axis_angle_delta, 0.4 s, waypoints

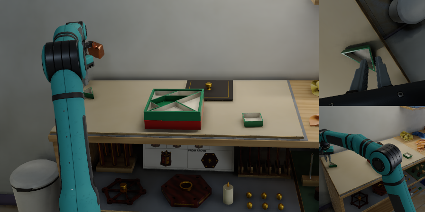R 761 463 874, 0 0 -100, 7 100 0, 16. Camera -607 -611 1556, 80 42 -43, 43 -90 -6

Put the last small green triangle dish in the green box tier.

position: 0.1 0.0 -4.0; rotation: 0.20 0.11 -0.97 0.8
